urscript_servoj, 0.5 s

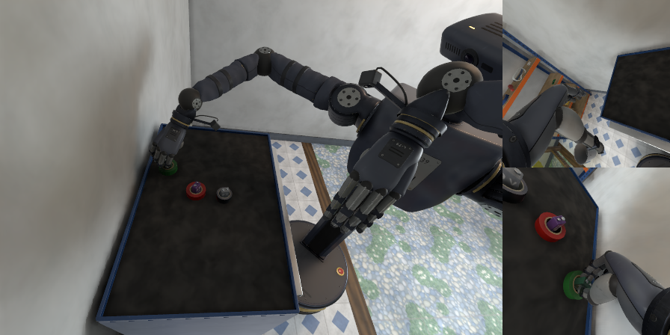R joints 51 92 -64 89 104 -37 -46, 498 -574 37, 16 -25 -96, 87 50 2, 14, tips 15 32 124, 21 61 125, 4 61 125, -13 54 122, -28 56 109. L joints 136 8 -96 100 -82 84 -89, 436 -72 319, 0 0 -100, -100 0 0, 96, tips 15 12 123, 21 -106 124, 4 -106 125, -13 -107 122, -28 -104 102. Torso joints 754. Camera 766 -86 632, -58 -35 -73, -66 74 17
servoj([0.8855, 1.6025, -1.1157, 1.5522, 1.8207, -0.6419, -0.7988]) # right
rq_move(218) # right
set_thumb([0.015, 0.032, 0.124]) # right
set_index([0.021, 0.061, 0.125]) # right
set_middle([0.004, 0.061, 0.125]) # right
set_ring([-0.013, 0.054, 0.122]) # right
set_little([-0.028, 0.056, 0.109]) # right
servoj([2.3731, 0.1420, -1.6766, 1.7447, -1.4321, 1.4628, -1.5532]) # left
rq_move(0) # left
set_thumb([0.015, 0.012, 0.123]) # left
set_index([0.021, -0.106, 0.124]) # left
set_middle([0.004, -0.106, 0.125]) # left
set_ring([-0.013, -0.107, 0.122]) # left
set_little([-0.028, -0.104, 0.102]) # left
set_torso([0.754])

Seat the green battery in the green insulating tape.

servoj([0.9350, 1.6264, -1.0410, 1.5684, 1.8009, -0.7642, -0.7624]) # right
rq_move(133) # right
set_thumb([0.015, 0.014, 0.124]) # right
set_index([0.021, 0.079, 0.125]) # right
set_middle([0.004, 0.078, 0.125]) # right
set_ring([-0.013, 0.076, 0.122]) # right
set_little([-0.028, 0.076, 0.110]) # right
servoj([2.3734, 0.1432, -1.6764, 1.7462, -1.4320, 1.4628, -1.5527]) # left
